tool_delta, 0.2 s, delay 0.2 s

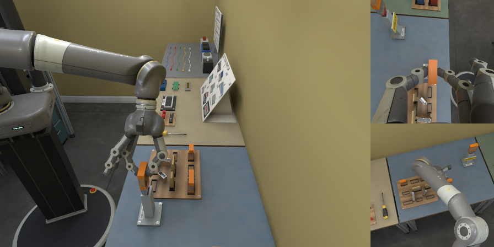R -127 486 444, -7 86 -51, -100 -5 5, 15, tips 0 -20 176, 30 95 176, 0 18 177, -30 95 176. Base. Camera 721, 0 59 81, 100 0 0

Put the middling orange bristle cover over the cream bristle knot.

R499498500500500500485t500507498i500500500m500490496 B500500500
